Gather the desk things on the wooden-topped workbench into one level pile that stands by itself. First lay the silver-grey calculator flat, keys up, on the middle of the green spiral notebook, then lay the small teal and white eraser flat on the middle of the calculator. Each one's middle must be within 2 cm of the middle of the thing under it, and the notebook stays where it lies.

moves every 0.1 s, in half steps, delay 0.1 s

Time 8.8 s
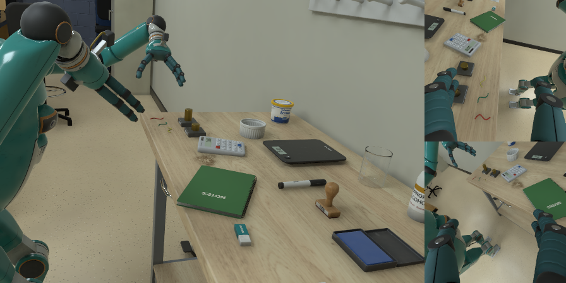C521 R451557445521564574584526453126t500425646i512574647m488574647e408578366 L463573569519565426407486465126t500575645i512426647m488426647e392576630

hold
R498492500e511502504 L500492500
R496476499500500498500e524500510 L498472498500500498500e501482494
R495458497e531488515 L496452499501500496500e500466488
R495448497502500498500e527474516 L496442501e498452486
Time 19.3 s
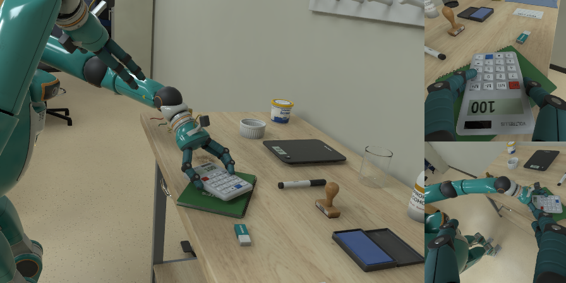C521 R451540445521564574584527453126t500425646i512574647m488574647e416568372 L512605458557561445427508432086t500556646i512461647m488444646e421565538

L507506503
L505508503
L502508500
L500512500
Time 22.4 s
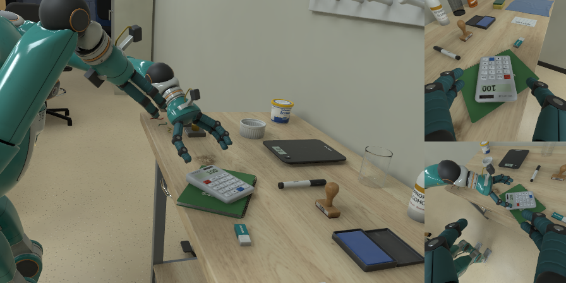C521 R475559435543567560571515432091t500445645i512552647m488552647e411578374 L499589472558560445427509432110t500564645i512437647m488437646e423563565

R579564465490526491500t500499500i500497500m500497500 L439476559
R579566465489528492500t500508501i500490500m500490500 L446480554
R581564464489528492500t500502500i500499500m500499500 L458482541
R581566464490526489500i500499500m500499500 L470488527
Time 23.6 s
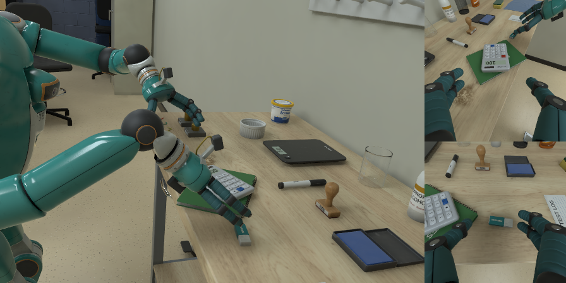C521 R521601414575565516529491405080t500451645i512548647m488548647e413594384 L486584485558561445427508432110t500564645i512437647m488437646e419565582

R512522496
R506512499
hold
hold
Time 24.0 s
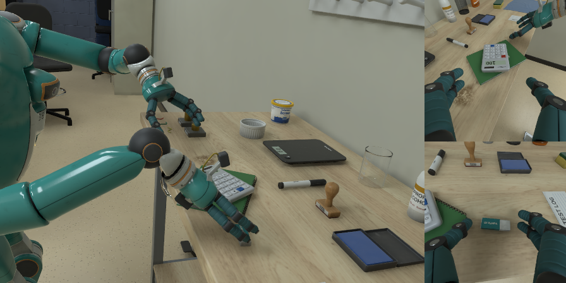C521 R523605413576563513526489404080t500451645i512548647m488548647e413595385 L486584485558561445427508432110t500564645i512437647m488437646e419565582

hold
R502502500
R506504499500502500500
R508506501
R508508501500504502500
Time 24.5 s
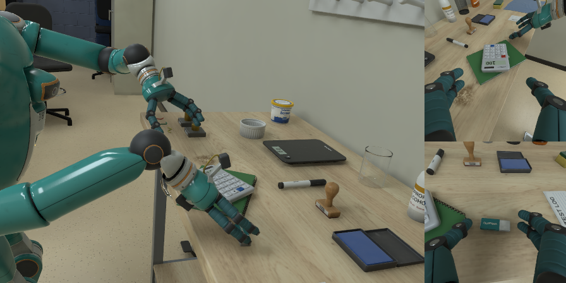C521 R524606413576563513525489404080t500451645i512548647m488548647e413595386 L486584485558561445427508432110t500564645i512437647m488437646e419565581

R508508499
R508506499500504500500
R506506501
R504508501500502500500
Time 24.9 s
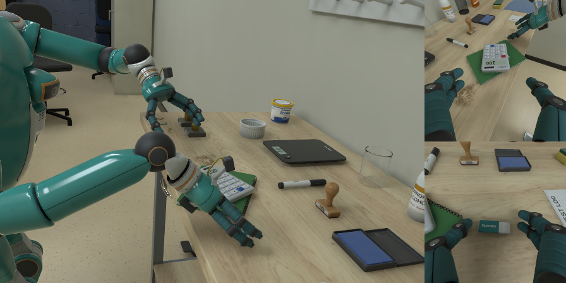C521 R526608413576564511522490403080t500451645i512548647m488548647e415596387 L486584485558561445427508432110t500564645i512437647m488437646e419565581

R504510499
R502510498
R500510498
R500512500
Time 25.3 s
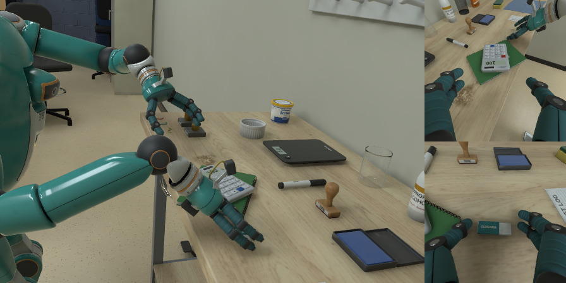C521 R526609413576564510522490403080t500451645i512548647m488548647e414597387 L486584485558561445427508432110t500564645i512437647m488437646e419565581

R500512500
R500500500
hold
Rt500500501
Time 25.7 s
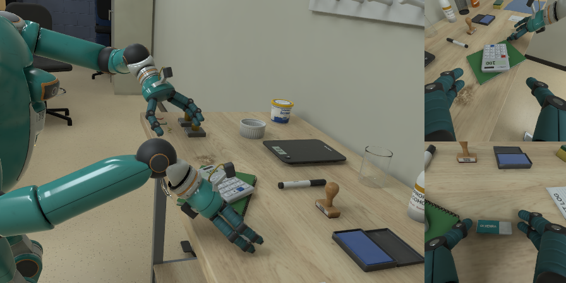C521 R526610413576564511522490403080t500451645i512548647m488548647e414597387 L486584485558561445427508432110t500564645i512437647m488437646e419565582

hold
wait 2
Rt500503500i500497500m500497500
Rt500511500i500489500m500489500
R500502500t500512500i500488500m500488500
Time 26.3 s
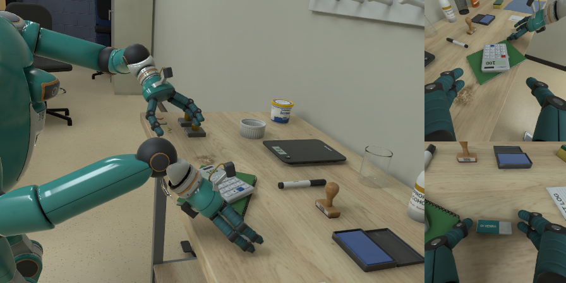C521 R526610413576564511522490403075t500453646i512545647m488545647e414597387 L486584485558561445427508432110t500564645i512437647m488437646e419565581

Ri500488500m500488500
Rt500510500i500488500m500488500
Rt500504500i500498500m500497500
Rt500503499
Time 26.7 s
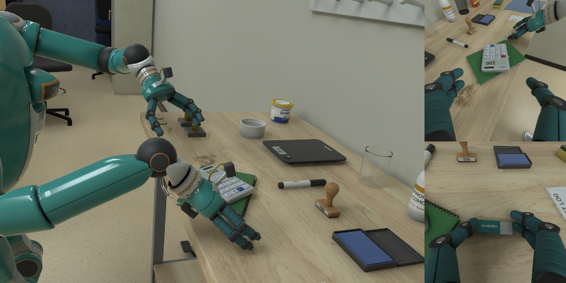C521 R526610413576564510522489403055t500463646i512532647m488537647e414597387 L486584485558561445427508432110t500564645i512437647m488437646e419565581

Rt500505498i500500499m500495499
Rt500508498i500497499m500492499
Rt500507499
R500502500t500509499i500495500m500489499
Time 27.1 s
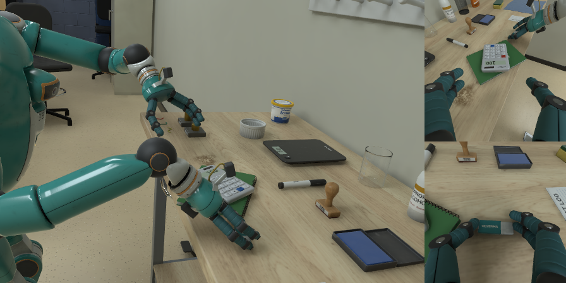C521 R526610413576564510522489403054t500464645i512531646m488538647e414597387 L486584485558561445427508432110t500564645i512437647m488437646e419565582

R500504500i500496500
hold
hold
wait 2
R500482500
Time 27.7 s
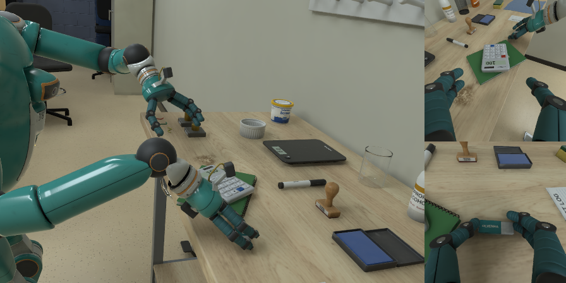C521 R526610413577564510522489403051t500464645i512527646m488538647e414597387 L486584485558561445427508432110t500564645i512437647m488437646e419565582

R500458500500498500500
R499428506502486500500
R495422519502472502500e519458481
R487436547502466502500e519470491
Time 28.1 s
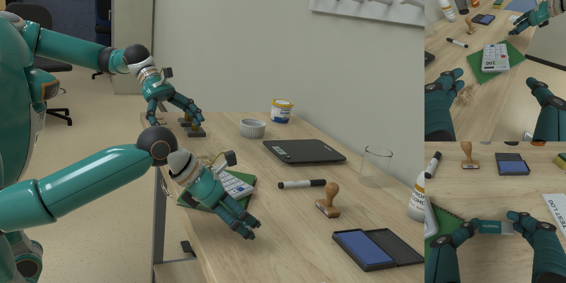C521 R526600414575564516529490405051t500465645i512527646m488538647e417590384 L486584485558561445427508432110t500564645i512437647m488437646e419565581

R478464577504464501500e514488502
R475486591504464501500m500487498e511500508
R474496598502464502500e514504512
R472504598502464502500e515506516
